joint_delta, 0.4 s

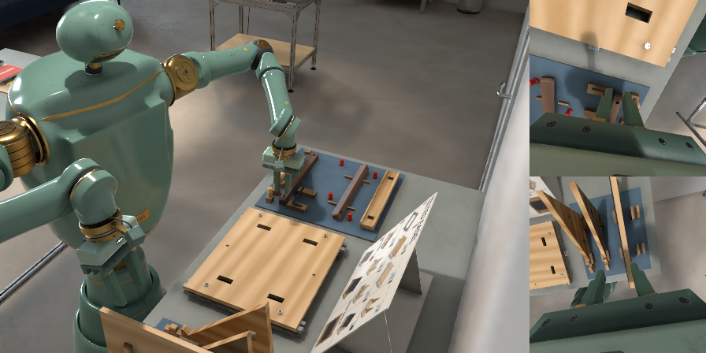R joints 95 59 -71 112 127 -119 77, 472 -279 315, 26 5 -97, 27 -96 2, 45. L joints 40 88 -59 127 98 -86 -8, 308 397 90, 0 0 -100, -96 -29 0, 19. Torso joints 391. Base. Camera 1084 -680 1037, -51 65 -56, 78 63 2

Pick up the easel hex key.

R500500500500500500501500 L486552495414536573323500 B500500500
